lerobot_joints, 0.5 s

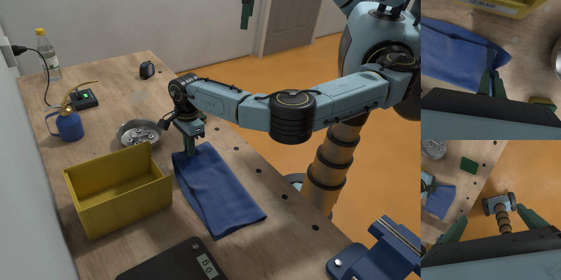R joints 126 1 -97 68 -54 98 -113, 418 48 1253, 0 0 -100, 0 -100 0, 110. L joints 86 46 -96 76 88 -87 75, 516 346 942, -8 8 -99, 70 -71 -11, 7. Torso joints 320. Camera 330 1015 1582, 14 -75 -65, -97 -22 5
{"right_j1.pos": 125.8, "right_j2.pos": 0.6, "right_j3.pos": -97.1, "right_j4.pos": 67.7, "right_j5.pos": -54.4, "right_j6.pos": 97.7, "right_j7.pos": -112.7, "right_grip.pos": 100, "left_j1.pos": 85.9, "left_j2.pos": 46.3, "left_j3.pos": -96.1, "left_j4.pos": 76.1, "left_j5.pos": 87.9, "left_j6.pos": -86.7, "left_j7.pos": 74.9, "left_grip.pos": 6, "t1.pos": 319.6}

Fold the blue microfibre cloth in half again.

{"right_j1.pos": 125.9, "right_j2.pos": 0.6, "right_j3.pos": -97.1, "right_j4.pos": 67.8, "right_j5.pos": -54.3, "right_j6.pos": 97.7, "right_j7.pos": -112.6, "right_grip.pos": 100, "left_j1.pos": 87.1, "left_j2.pos": 52.6, "left_j3.pos": -94.4, "left_j4.pos": 82.3, "left_j5.pos": 88.5, "left_j6.pos": -85.9, "left_j7.pos": 74.1, "left_grip.pos": 6, "t1.pos": 319.7}
